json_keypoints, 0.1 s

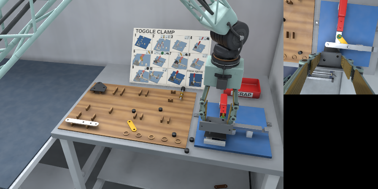R 194 -859 107, 1 1 -100, -56 -83 -1, 77. Base. Camera -472 -406 744, 81 -20 -55, -28 -96 -6
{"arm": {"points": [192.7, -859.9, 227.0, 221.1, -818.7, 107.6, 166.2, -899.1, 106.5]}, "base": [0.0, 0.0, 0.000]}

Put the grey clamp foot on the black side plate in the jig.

{"arm": {"points": [190.7, -859.8, 221.8, 215.7, -823.6, 101.8, 166.1, -896.1, 101.8]}}
